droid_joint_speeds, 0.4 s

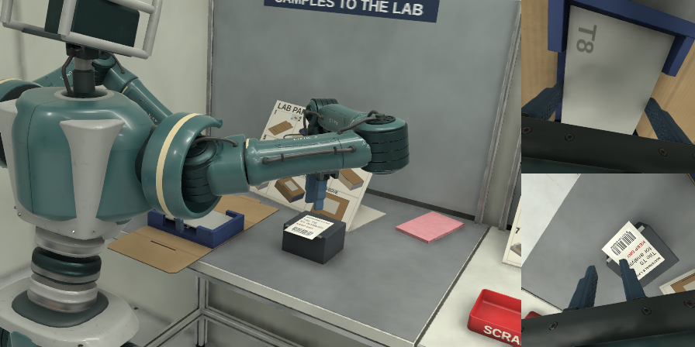R joints 115 63 -114 110 -80 85 -96, 422 -303 166, 0 0 -100, 64 77 0, 32. L joints 107 11 -128 101 -86 52 -9, 436 33 37, 13 -1 -99, 99 -7 13, 109. Torso joints 422. Base. Camera -711 -726 665, 84 42 -34, 46 -88 6

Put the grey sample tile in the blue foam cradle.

[0.00, 0.00, 0.00, 0.00, 0.00, 0.00, 0.00, 0.70, -0.01, 0.00, -0.01, -0.01, -0.01, -0.01, 0.00, 0.36, 0.000, 0.000, 0.000, 0.000]
